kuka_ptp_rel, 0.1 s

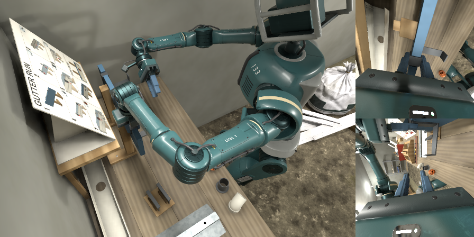R joints 77 0 -66 46 -49 91 -5, 470 120 299, -58 72 -39, 41 -16 -90, 30. L joints 107 53 -103 92 -80 85 -7, 508 280 261, 7 -6 -100, -71 -71 -1, 28. Torso joints 416. Base. Camera 202 747 1043, 16 -57 -80, -96 -28 0

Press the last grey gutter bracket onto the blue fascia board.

R: PTP_REL {A1 -0.01, A2 0.04, A3 0.00, A4 0.12, A5 0.00, A6 -0.05, A7 0.06}
L: PTP_REL {A1 -0.09, A2 -0.50, A3 -0.08, A4 -0.62, A5 0.13, A6 0.57, A7 -0.13}
L: GRIP(0.5)
